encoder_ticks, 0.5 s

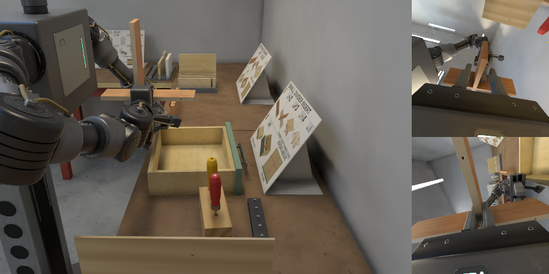R joints 90 62 -121 137 15 18 -23, 363 -97 1173, 1 100 1, -1 1 -100, 12. L joints 28 34 -72 119 -2 22 40, 335 -45 1069, 0 -94 34, 100 0 -1, 40. Torso joints 804. Base. Camera 530 -995 1469, -1 91 -42, 100 2 0
3070,2755,675,3605,2220,2252,1789,12,2370,2432,1230,3400,2020,2295,2509,40,804,0,0,2048

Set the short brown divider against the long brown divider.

3222,2844,665,3605,1987,2287,1838,0,2407,2600,1255,3450,1998,2406,2538,79,805,0,0,2048
